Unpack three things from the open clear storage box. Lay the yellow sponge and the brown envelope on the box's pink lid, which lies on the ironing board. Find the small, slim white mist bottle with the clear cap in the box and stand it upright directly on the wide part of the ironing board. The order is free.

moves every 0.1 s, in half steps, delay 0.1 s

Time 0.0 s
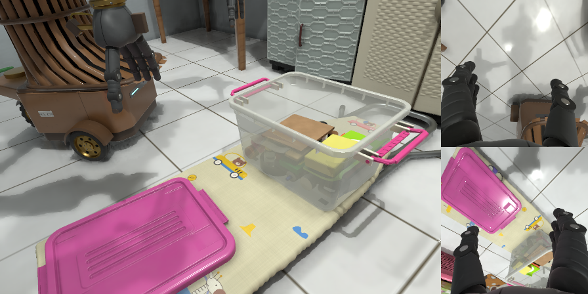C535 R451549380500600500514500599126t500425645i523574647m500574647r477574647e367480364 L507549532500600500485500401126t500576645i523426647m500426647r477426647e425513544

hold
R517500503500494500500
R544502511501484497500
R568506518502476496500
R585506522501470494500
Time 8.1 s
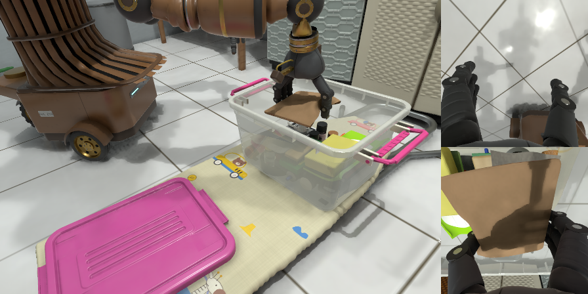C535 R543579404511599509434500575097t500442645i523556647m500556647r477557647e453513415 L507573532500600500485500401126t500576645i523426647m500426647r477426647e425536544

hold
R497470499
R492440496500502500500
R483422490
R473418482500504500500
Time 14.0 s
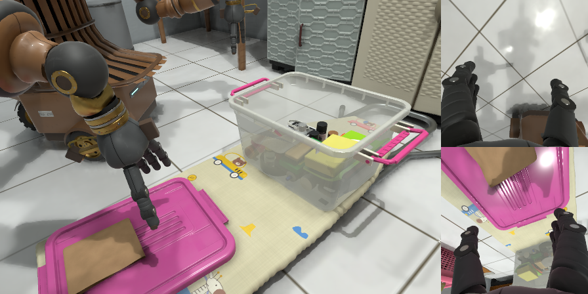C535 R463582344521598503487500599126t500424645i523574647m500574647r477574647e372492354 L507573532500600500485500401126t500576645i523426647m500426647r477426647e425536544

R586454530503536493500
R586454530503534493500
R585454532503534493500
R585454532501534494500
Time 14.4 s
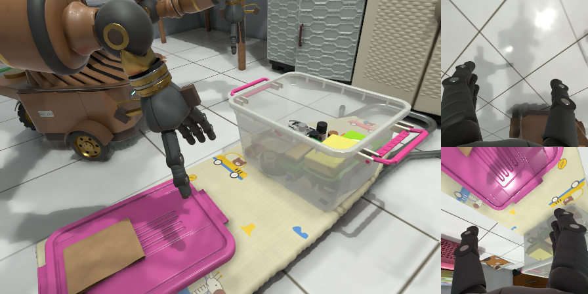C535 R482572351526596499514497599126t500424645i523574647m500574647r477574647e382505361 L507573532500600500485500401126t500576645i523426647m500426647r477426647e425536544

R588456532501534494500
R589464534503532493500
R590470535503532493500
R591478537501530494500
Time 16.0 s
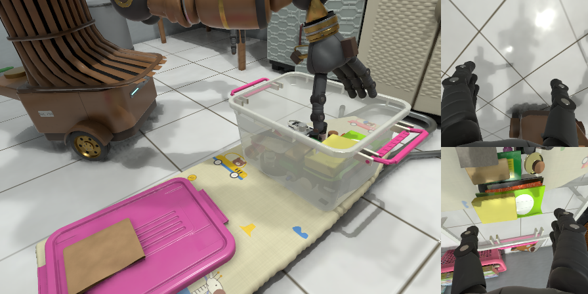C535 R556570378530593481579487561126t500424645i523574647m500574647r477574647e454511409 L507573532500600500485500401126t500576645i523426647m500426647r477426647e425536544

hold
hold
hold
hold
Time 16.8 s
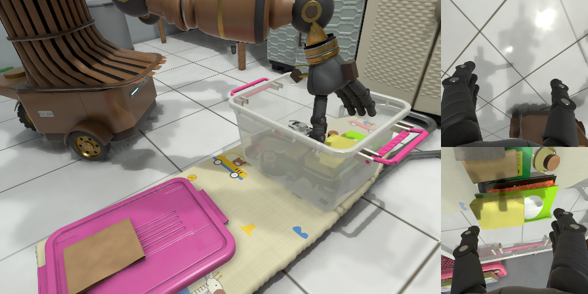C535 R555578372530594482577487562126t500427646i523573647m500573647r477573647e456508406 L507572532500600500485500401126t500576645i523426647m500426647r477426647e425536544

R494528495t500513504i500493502m500493502r500493502
R498520497t500500499i500501499m500501499r500501499
R500510500t500506502i500497501m500497501r500497501
R505502504t500495497i500502498m500502498r500502498
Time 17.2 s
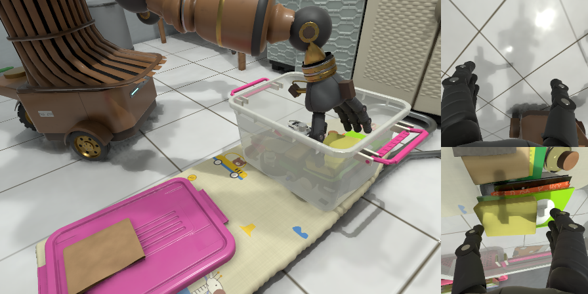C535 R553585370530594483577487562116t500434648i523568648m500568649r477567648e457507405 L507573532500600500485500401126t500576645i523426647m500426647r477426647e425536544

R511500509t500501500i500499500m500499500r500499500
R517496515t500509502i500496501m500496501r500496501
R519494516t500500499i500501499m500501499r500500499
R513496513t500504500i500498500m500498500r500498500
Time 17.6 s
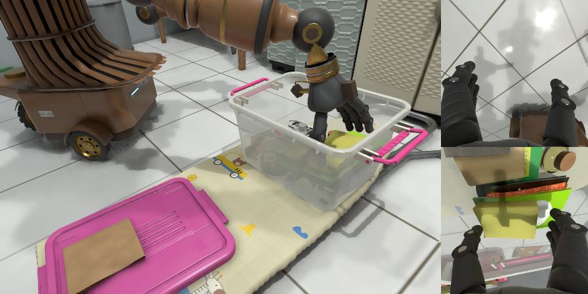C535 R556585372530594483577487562117t500433647i523568648m500568648r477567648e460504406 L507573532500600500485500401126t500576645i523426647m500426647r477426647e425536544

R500498500498498501500t500493497i500503498m500502498r500503498
R489504491498498504500t500494497i500502499m500502499r500503499
R488512489496500505500t500493497
R493516493495500506500t500497499 L500498500
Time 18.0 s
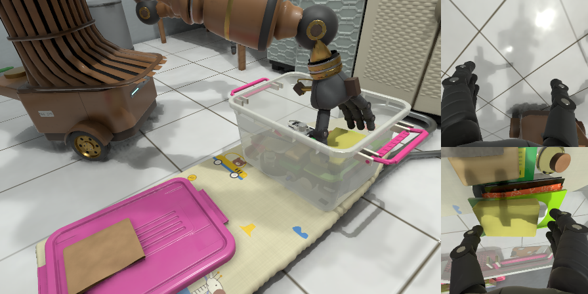C535 R556585373529594482577488563118t500431646i523568647m500568647r477568647e461502406 L507573532500600500485500401126t500576645i523426647m500426647r477426647e425536544

R499520498493500505500t500499500
R501518502494500502500t500501501e537444504 L501500502
R501508504e522464504
R501502504e507486503
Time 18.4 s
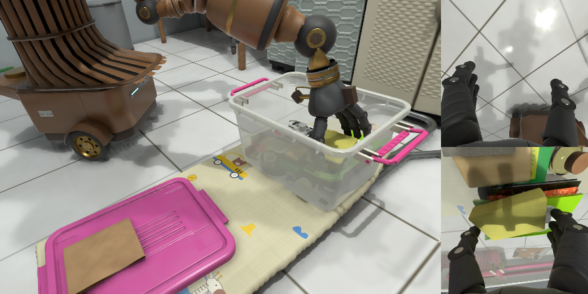C535 R555589371526594478578493563123t500428645i523569647m500569647r477569647e468493406 L507573532500600500485500401126t500576645i523426647m500426647r477426647e425537544

Re499496503
Re497502502
hold
R499500498e488514501
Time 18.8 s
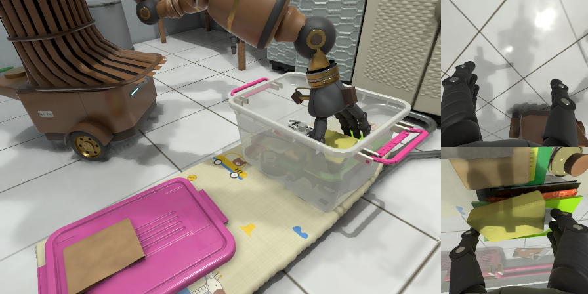C535 R555589372526594477578494563122t500429645i523569647m500569647r477569647e469491407 L507573532500600500485500401126t500576645i523426647m500426647r477426647e425537544

R501498497e489512502
Re496502501
hold
hold
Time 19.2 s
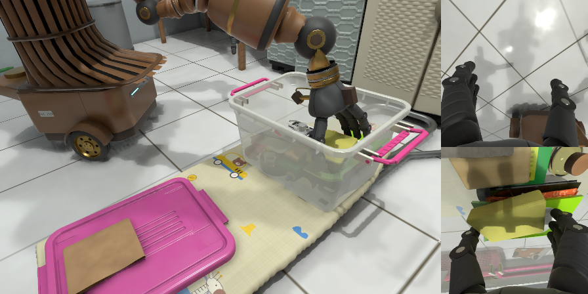C535 R555589372526594477578494563122t500429645i523569647m500569647r477569647e468493407 L507573532500600500485500401126t500576645i523426647m500426647r477426647e425537544

Rt500508500i500492500m500492500r500491500
Rt500512500i500488500m500488500r500488500
R498498501i500488500m500489500r500488500
Rt500508500i500490500m500490500r500490500e500498500 L500498500
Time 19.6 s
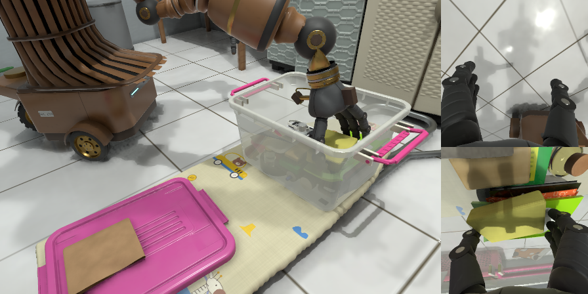C535 R555589372526594477577494563109t500435646i523562647m500562647r477562647e468493407 L507573532500600500485500401126t500576645i523426647m500426647r477426647e425537544

Rt500506500i500495500m500496500r500495500 L502500499
Rt500506500i500496500m500495500r500496500
Rt500502500i500499500m500499500r500499500 L502500499
Rt500503500i500495500m500495500r500496500
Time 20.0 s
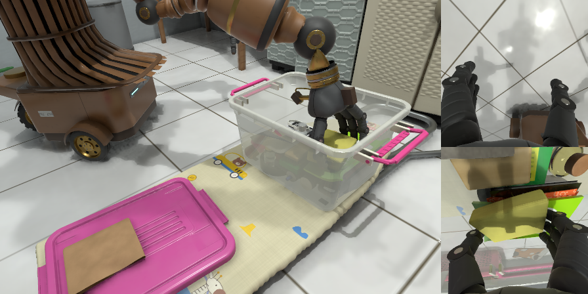C535 R555590372526594477578494563098t500441645i523555647m500557647r477553647e468493407 L507573532500600500485500401126t500576645i523426647m500426647r477426647e425537544

Rt500509501i500491500m500491500r500492500
Rt500514501i500489500m500489500r500490500
Rt500515501i500489500m500489500r500491500
Rt500512500
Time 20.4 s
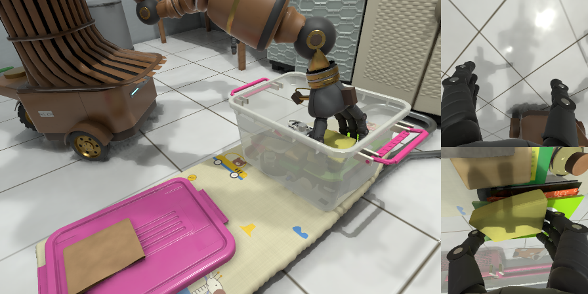C535 R555589372526594477578494563091t500443645i523551646m500552646r477547647e468493407 L508573532500600500485500401126t500576645i523426647m500426647r477426647e426536544

Rt500507500
Rt500504500
Rt500502500
R502492503e483526504
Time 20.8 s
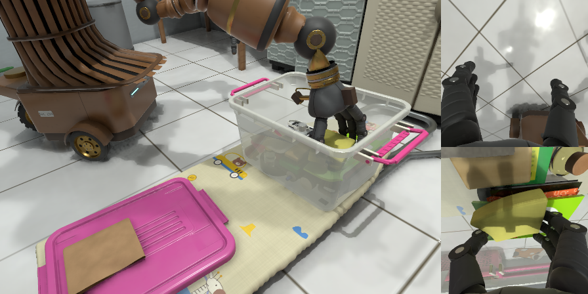C535 R555589372526594477578494563083t500447646i523548646m500548646r477541647e468493407 L508573532500600500485500401126t500576645i523426647m500426647r477426647e426536544

R502482506e466554507
R497478507t500504500e464552508
R497462507t500503500e466544507
R498444511
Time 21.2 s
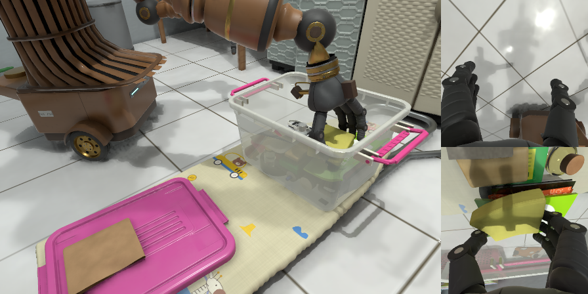C535 R555585372526594477578494563085t500445645i523547646m500548646r477541647e462501407 L507573532500600500485500401126t500576645i523426647m500426647r477426647e425537544

R497428517
R496412522500498500500 L500498500
R484410516500494500500t500504500
R455430502498482501500
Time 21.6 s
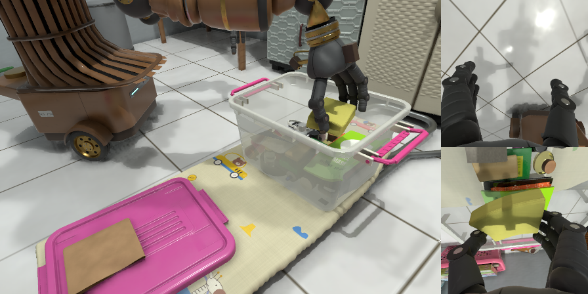C535 R554568377527594478577493564086t500444645i523547646m500548646r477541647e455510409 L507573532500600500485500401126t500576645i523426647m500426647r477426647e425536544

R430456487499472503500
R421480477501468502500
R419494471501466502500
R418500469499464503500
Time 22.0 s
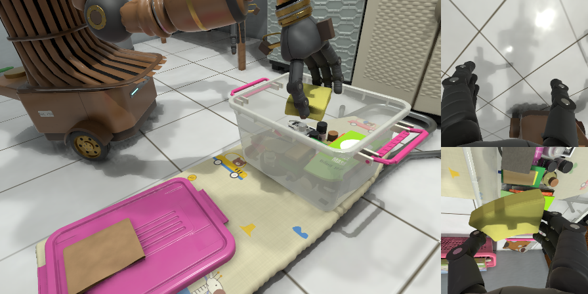C535 R539560374530594484561494579086t500444645i523547646m500548646r477541647e441520403 L507573532500600500485500401126t500576645i523426647m500426647r477426647e425536544

R418500469499464503500
R416502470501464502500
R415506468501466502500
R410512467501468502500
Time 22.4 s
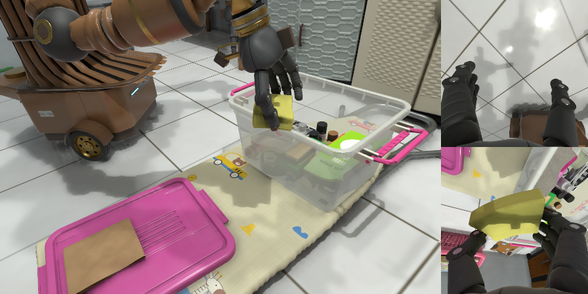C535 R520560367533594492538495593086t500444645i523547646m500548646r477541647e421524390 L507573532500600500485500401126t500576645i523426647m500426647r477426647e425536544

R407522467501470502500
R408536469501476502500 L500498500
R412548471500484500500
R416558470
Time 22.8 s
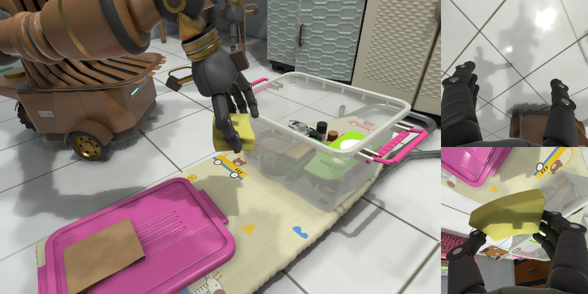C535 R500566361532595499518495598086t500444645i523547646m500548646r477541647e399518374 L507573532500600500485500401126t500576645i523426647m500426647r477426647e425536544

R422564471500498500500
R423568473
R423568476 L500500500
R424568477
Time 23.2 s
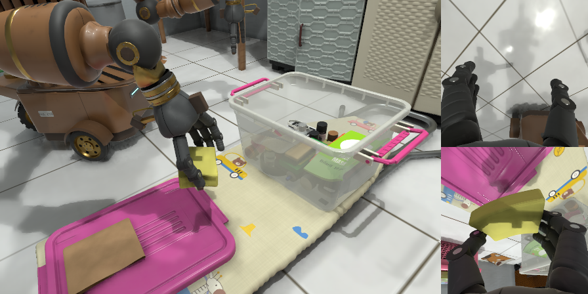C535 R482581355533594499516495599086t500444645i523547646m500548646r477541647e381511366 L507573532500600500485500401126t500576645i523426647m500426647r477426647e425536544

R425570476
R432570479
R441570482
R458568488
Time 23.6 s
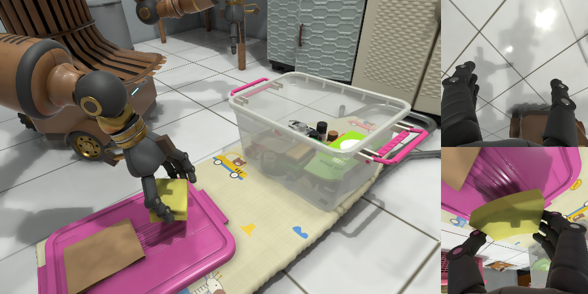C535 R466597350533594499516495599086t500444645i523547646m500548646r477541647e371507366 L507573532500600500485500401126t500576645i523426647m500426647r477426647e425536544

R477558494
R492544498
R499528498
R500512500
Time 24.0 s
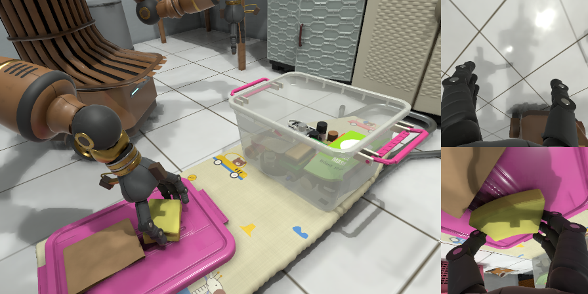C535 R462609349533594500516495599086t500444645i523547646m500548646r477541647e371513372 L507573532500600500485500401126t500576645i523426647m500426647r477426647e425536544

R500502500 L500498500
hold
hold
hold
hold
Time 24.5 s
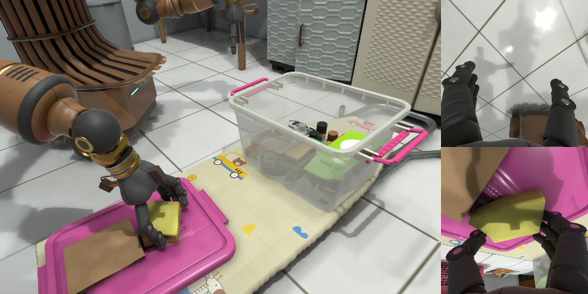C535 R462610348533594499516495599086t500444645i523547646m500548646r477541647e371514373 L507573532500600500485500401126t500576645i523426647m500426647r477426647e425536544

R504500502
hold
hold
R499498498
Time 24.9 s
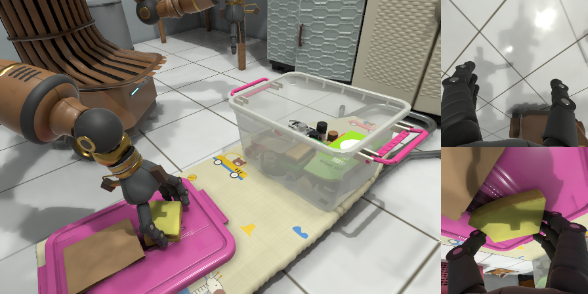C535 R462610349533594499516495599086t500444645i523547646m500548646r477541647e371514373 L507573532500600500485500401126t500576645i523426647m500426647r477426647e426536544

hold
L500500500
hold
Rt500503501i500498501m500499501r500503501
R500500500t500497501i500507501m500507501r500512501
Rt500491500i500514500m500515500r500518500
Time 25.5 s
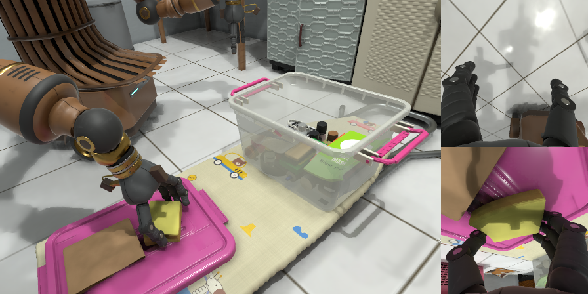C535 R462609348533594499516495599087t500443645i523547646m500548646r477542647e371514373 L507573532500600500485500401126t500576645i523426647m500426647r477426647e426536544

Rt500490500i500515500m500515500r500519499
Rt500492500i500515499m500513499r500515499
Ri500508499m500507499 L500498500
Rt500498500m500502500
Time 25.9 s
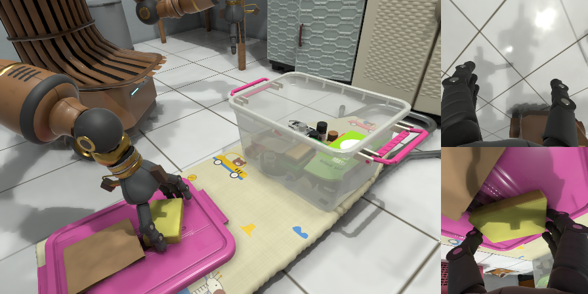C535 R462609349533594499516495599113t500434645i523563647m500564647r477562647e371514373 L507573532500600500485500401126t500576645i523426647m500426647r477426647e425536544

hold
Ri500499500
Rm500499500
R499484498
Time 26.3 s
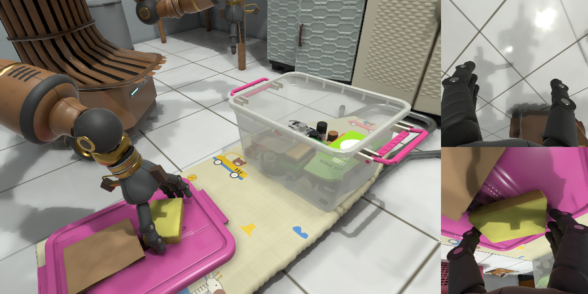C535 R462609348533594499516495599117t500432645i523566646m500567647r477565647e371514373 L507573532500600500485500401126t500576645i523426647m500426647r477426647e425536544

R500462500
R500450500t500501500
R501452502 L498500501
R501466502
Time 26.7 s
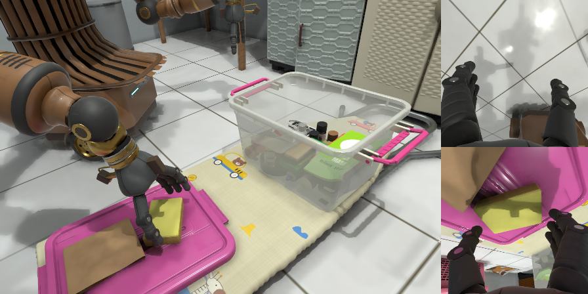C535 R462603348533594499516496599116t500432645i523566646m500566647r477565647e369509368 L507573532500600500485500401126t500576645i523426647m500426647r477426647e426536544

R500484500
R500496500
hold
hold
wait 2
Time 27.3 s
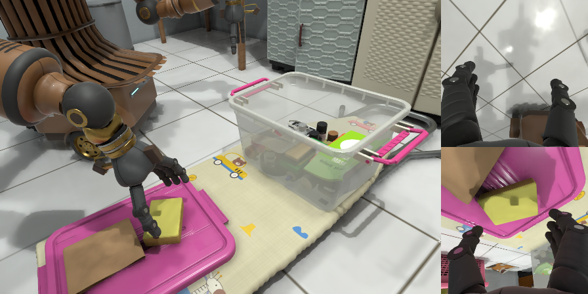C535 R462598348533595499516495599115t500433645i523566646m500566647r477565647e368505365 L507573532500600500485500401126t500576645i523426647m500426647r477426647e425536544

R497500499
hold
hold
hold
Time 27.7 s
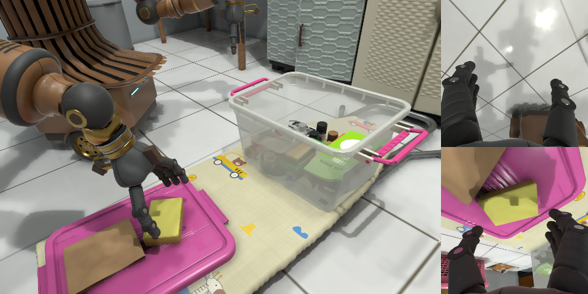C535 R462598348533595499516495599115t500433645i523566646m500566647r477565647e368505365 L507573532500600500485500401126t500576645i523426647m500426647r477426647e425536544

hold
R519480514501498502500t500505500i500494500m500495500r500496500 L500500500
R538460527501498504500t500512500i500487500m500488500r500489500
R551444535501498504500i500487500m500488500r500489500
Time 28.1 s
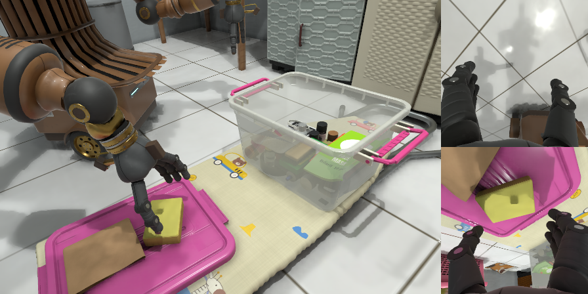C535 R464595350532595500515495599111t500435645i523563646m500563647r477563647e368505365 L507573532500600500485500401126t500576645i523426647m500426647r477426647e425536544

R558436542501496504500t500509500i500487500m500488500r500489500
R562432545501496504500t500506500i500487500m500488500r500489500 L500498500
R561430543501496504500t500505500i500487500m500488500r500489500
R562430545499496506500t500506500i500487500m500488500r500489500
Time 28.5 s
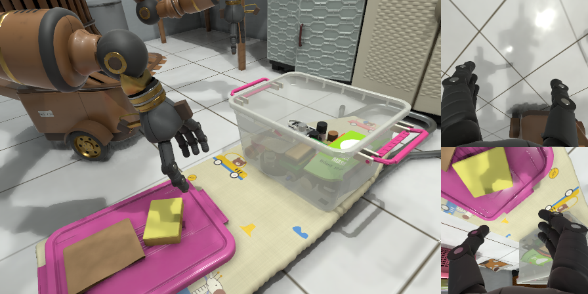C535 R477581360529596501513495599086t500445645i523547646m500548647r477550647e375509366 L507573532500600500485500401126t500576645i523426647m500426647r477426647e425536544

R563430546499496506500t500508500i500488500m500488500r500489500 L500500500
R567436548501496504500t500509500i500488500m500488500r500488500
R571444551501496504500t500510500i500494500m500488500r500488500
R576456554500496507500t500510500i500495500m500495500r500490500
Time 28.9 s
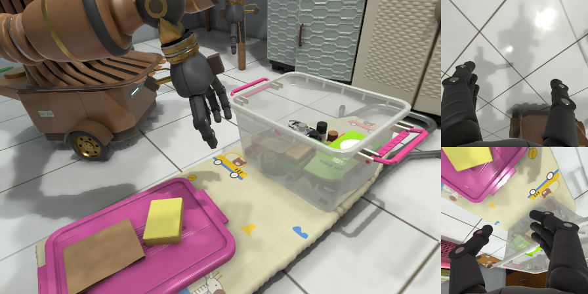C535 R492566371525597501510496599064t500452645i523533646m500534647r477536647e389518373 L507573532500600500485500401126t500576645i523426647m500426647r477426647e425536544

R578466558500494507500t500510500i500496500m500495500r500495500
R582480560501494504500t500511500r500496500
R582490560501496504500t500508500i500500501m500499500r500499500
R584496562499496506500t500503499i500498500m500497499r500496499
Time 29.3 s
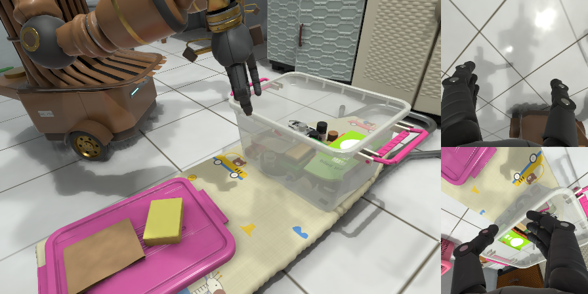C535 R510560384521598503506496600048t500463645i523529646m500529647r477529647e413527390 L507573532500600500485500401126t500576645i523426647m500426647r477426647e425536544

R585498563499496506500t500503500i500499500m500499500r500499500
R584500562499496506500t500503500m500499500r500498500
R582504560499496506500t500508498i500497499m500497499r500497499
R576524554499496503500t500501500i500499500m500499500r500500499
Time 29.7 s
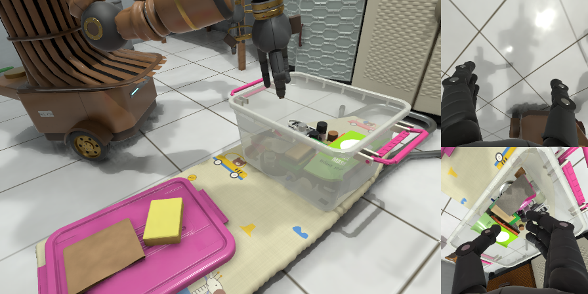C535 R528560398515599503503496600043t500467645i523528647m500528647r477527647e435525409 L507573532500600500485500401126t500576645i523426647m500426647r477426647e425536544

R566548547t500505499i500498499m500498499r500498499
R545572534500498500500t500500501i500501501m500502501r500502501
R527584522r500502501
R516578513
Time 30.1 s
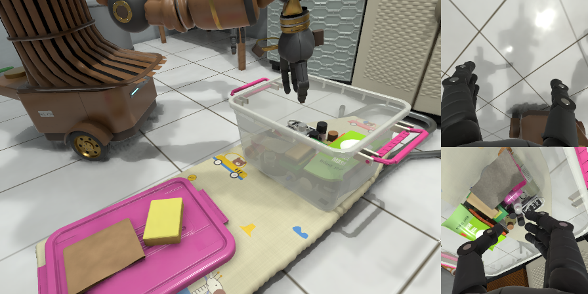C535 R541573407513599504501496600038t500471644i523527646m500526646r477527646e448519418 L507573532500600500485500401126t500576645i523426647m500426647r477426647e425536544

R512560506i500501500m500501500
R505532504
R500510500
R499500498
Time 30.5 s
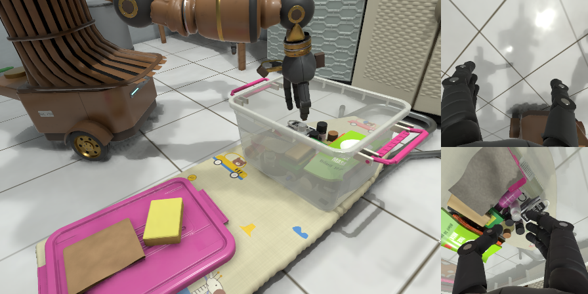C535 R543583409514599503501496600040t500470645i523528647m500528647r477528647e451516420 L507573532500600500485500401126t500576645i523426647m500426647r477426647e425536544

hold
R500502500t500501500i500499500r500499500
R504522502m500499500
R511542505
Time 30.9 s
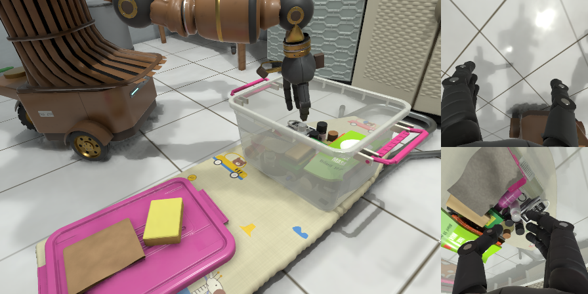C535 R543584409514599503501496600040t500470645i523528647m500528647r477527647e451517420 L507573532500600500485500401126t500576645i523426647m500426647r477426647e425536544

R507548503500502500500t500501500
R503542501
R503534501
R501526502
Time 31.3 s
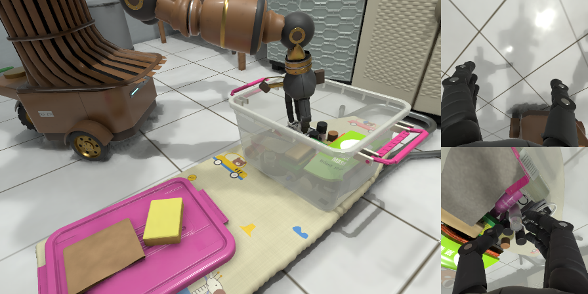C535 R545595409514599503502496600038t500471645i523527647m500527647r477527647e455513420 L507573532500600500485500401126t500576645i523426647m500426647r477426647e425536544

R500514500
R500504500
R501498502
hold
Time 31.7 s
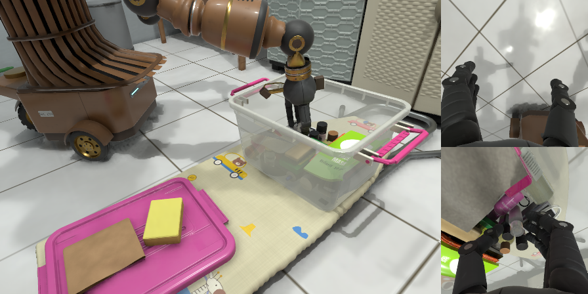C535 R545597409514599503502496600038t500471645i523527647m500527647r477527647e457511420 L507573532500600500485500401126t500576645i523426647m500426647r477426647e426536544

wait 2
R500500500t500509500i500491500m500492500r500491500
Rt500512500i500488500m500488500r500488500
Rt500512500i500487500m500488500r500488500
Rt500503499i500498499m500498499r500498499
